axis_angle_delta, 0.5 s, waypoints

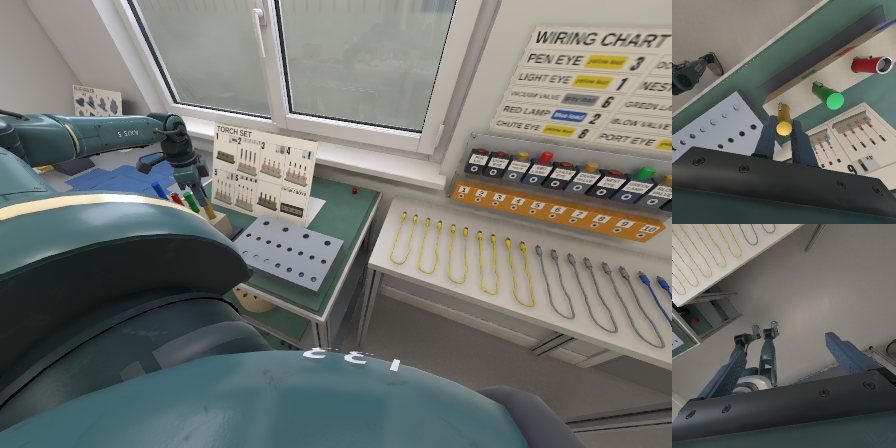R 380 -336 499, 0 0 -100, 0 -100 0, 110. L 270 684 173, -1 0 -100, 51 86 0, 20. Base. Head 38 44. Camera 94 50 582, 57 44 -70, 61 -79 0

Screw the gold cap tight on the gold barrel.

right position: 0.0 0.0 0.0
left position: -0.1 0.1 0.0; rotation: -0.01 0.01 -1.00 63.8; gripper: 1.5
base: 0.0 0.0 0.0
head: -0.1 0.0
